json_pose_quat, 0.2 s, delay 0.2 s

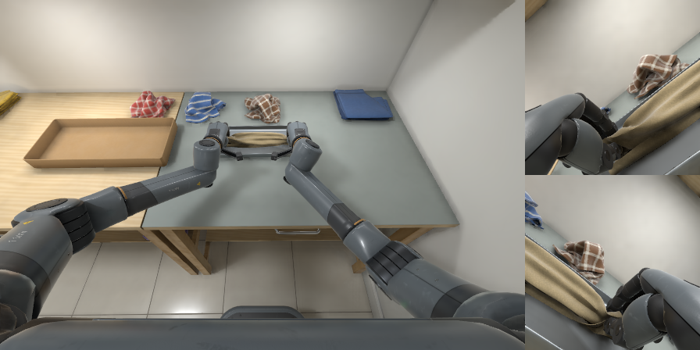R 717 -107 27, 45 0 -89, 89 0 45, 0, tips 18 45 121, 25 59 125, 6 52 122, -14 43 57. L 715 139 28, 45 0 -89, -89 0 -45, 0, tips 19 -45 121, 25 -62 125, 6 -58 124, -14 -43 57. Base. Head 0 54. Camera 123 0 629, 58 0 -81, 0 -100 0
{"right": {"position": [0.717, -0.107, 0.027], "rotation": [0.164, 0.689, 0.686, 0.165], "gripper": 0.000, "thumb": [0.018, 0.045, 0.121], "index": [0.025, 0.059, 0.125], "middle": [0.006, 0.052, 0.122], "ring": [-0.014, 0.043, 0.057]}, "left": {"position": [0.715, 0.139, 0.028], "rotation": [0.162, -0.688, 0.688, -0.165], "gripper": 0.000, "thumb": [0.019, -0.045, 0.121], "index": [0.025, -0.062, 0.125], "middle": [0.006, -0.058, 0.124], "ring": [-0.014, -0.043, 0.057]}, "base": [0.000, 0.000, 0.000], "head": [0.000, 0.949]}

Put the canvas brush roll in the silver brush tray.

{"right": {"position": [0.711, -0.106, 0.025], "rotation": [0.161, 0.690, 0.687, 0.161], "thumb": [0.021, 0.072, 0.105], "index": [0.023, 0.038, 0.116], "middle": [0.006, 0.040, 0.115], "ring": [-0.013, 0.043, 0.057]}, "left": {"position": [0.709, 0.139, 0.025], "rotation": [0.157, -0.689, 0.689, -0.160], "thumb": [0.022, -0.070, 0.107], "index": [0.023, -0.041, 0.117], "middle": [0.006, -0.042, 0.116], "ring": [-0.013, -0.043, 0.057]}}
